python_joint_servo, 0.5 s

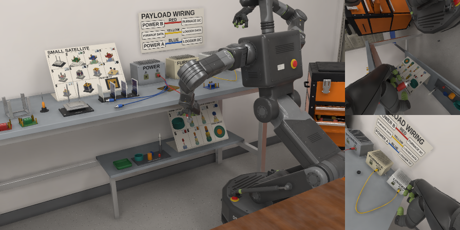R joints 130 56 -76 112 -90 100 -124, 448 -233 1113, 0 0 -100, 100 0 0, 19, tips 16 23 107, 17 70 107, 6 43 74, -10 40 66, -21 39 59. L joints 106 105 -143 129 128 -10 -159, 331 307 708, 83 -5 -56, 20 95 22, 18, tips 17 -23 107, 17 -70 108, 7 -43 74, -10 -40 66, -22 -39 59. Torso joints 180. Base. Camera -1069 1425 1341, 76 -56 -33, -60 -80 -4
right.servo_j([2.270, 0.980, -1.318, 1.960, -1.570, 1.737, -2.166])
right.gripper.move(0.019)
right.move_thumb(0.016, 0.023, 0.107)
right.move_index(0.017, 0.070, 0.107)
right.move_middle(0.006, 0.043, 0.074)
right.move_ring(-0.010, 0.040, 0.066)
right.move_little(-0.021, 0.039, 0.059)
left.servo_j([1.852, 1.825, -2.497, 2.256, 2.240, -0.180, -2.780])
left.gripper.move(0.018)
left.move_thumb(0.017, -0.023, 0.107)
left.move_index(0.017, -0.070, 0.108)
left.move_middle(0.007, -0.043, 0.074)
left.move_ring(-0.010, -0.040, 0.066)
left.move_little(-0.022, -0.039, 0.059)
torso.move(0.180)
base.move(0.000, 0.000, 0.000)

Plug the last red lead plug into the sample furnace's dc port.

right.move_ring(-0.010, 0.040, 0.065)
right.move_little(-0.022, 0.040, 0.059)
left.servo_j([1.822, 1.829, -2.450, 2.261, 2.225, -0.193, -2.753])
left.move_thumb(0.017, -0.024, 0.107)
left.move_little(-0.021, -0.039, 0.060)
